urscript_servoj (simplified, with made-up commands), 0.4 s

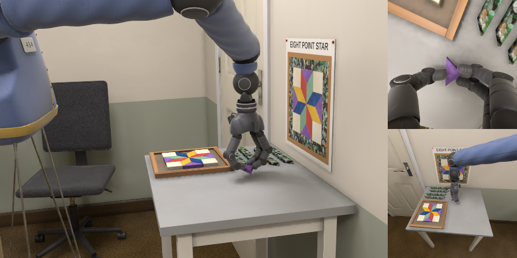R joints 94 24 -112 96 -70 1 137, 773 -68 30, 0 0 -100, 91 42 0, 18, tips 0 -22 158, 15 19 160, -15 19 161. Torso joints 703. Base. Camera 536 -1298 446, 6 97 -22, 100 -7 -4
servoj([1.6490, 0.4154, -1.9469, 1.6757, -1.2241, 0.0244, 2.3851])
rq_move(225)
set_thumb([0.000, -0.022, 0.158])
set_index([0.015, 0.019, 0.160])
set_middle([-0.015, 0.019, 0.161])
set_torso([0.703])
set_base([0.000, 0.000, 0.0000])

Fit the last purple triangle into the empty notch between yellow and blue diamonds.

servoj([1.7058, 0.3864, -1.9665, 1.7245, -1.2187, 0.0629, 2.0713])
rq_move(249)
set_thumb([0.000, -0.017, 0.156])
set_index([0.015, 0.014, 0.158])
set_middle([-0.015, 0.014, 0.159])
set_torso([0.705])
set_base([0.000, 0.000, -0.0002])
